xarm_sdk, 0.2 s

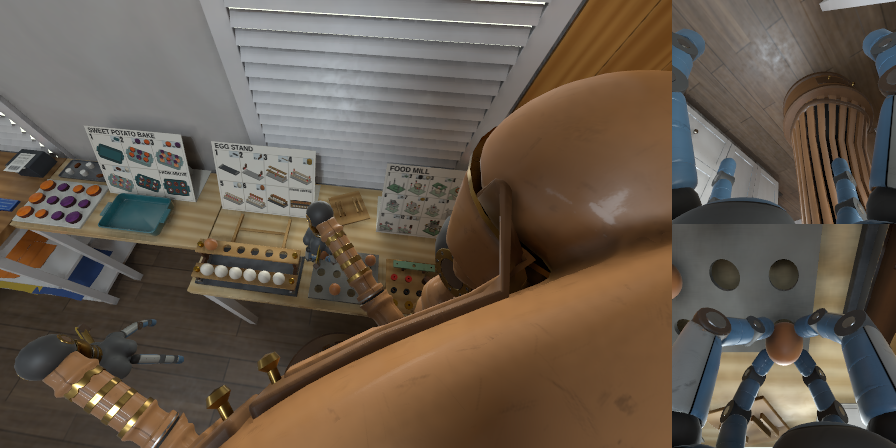R 461 -230 52, 0 0 -100, 100 6 0, 37, tips 0 -28 178, 29 0 178, 0 28 178, -28 0 178. L 435 418 131, 0 0 -100, 86 -50 0, 195, tips 0 110 179, 110 0 179, 0 -110 179, -110 0 179. Base. Camera 89 -37 991, 42 -28 -86, -56 -83 0
right.set_servo_cartesian([460.6, -229.8, 51.9, -180.0, -0.1, 93.6])
right.set_gripper_position(162)
right.move_thumb(0.0, -28.5, 177.9)
right.move_index(28.9, 0.2, 178.3)
right.move_middle(-0.1, 28.5, 178.2)
right.move_ring(-27.9, -0.1, 178.5)
left.set_servo_cartesian([434.8, 417.5, 130.9, -180.0, 0.2, 59.8])
left.set_gripper_position(850)
left.move_thumb(0.0, 109.8, 178.8)
left.move_index(109.8, 0.0, 178.8)
left.move_middle(0.0, -109.8, 178.8)
left.move_ring(-109.8, 0.0, 178.8)
base.move(0.0, 0.0, 0.0)

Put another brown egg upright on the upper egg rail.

right.set_servo_cartesian([463.8, -225.8, 85.4, -181.8, 0.1, 93.6])
right.set_gripper_position(99)
right.move_thumb(0.0, -21.8, 174.6)
right.move_index(17.4, 0.3, 172.9)
right.move_middle(-0.1, 17.6, 173.3)
right.move_ring(-16.2, 0.0, 173.1)
left.set_servo_cartesian([434.6, 417.6, 130.9, -180.0, 0.2, 59.8])
base.move(-0.1, 0.0, 0.0)
